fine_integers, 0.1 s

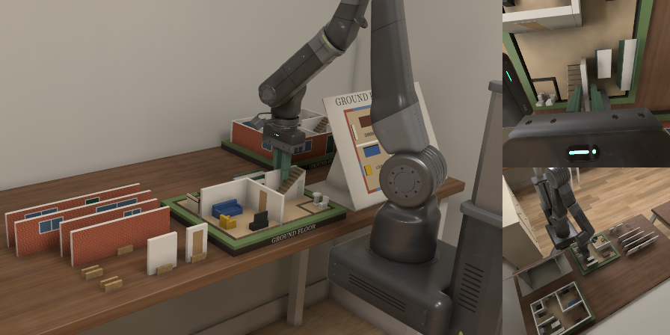R 418 45 884, 0 0 -100, 100 -1 0, 16. Base. Camera -667 1121 1460, 70 -63 -35, -65 -76 6
41819,4475,88384,22326,22070,-59,1596,0,0,0

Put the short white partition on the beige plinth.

41795,4475,88860,22318,22061,-51,2196,2,12,0
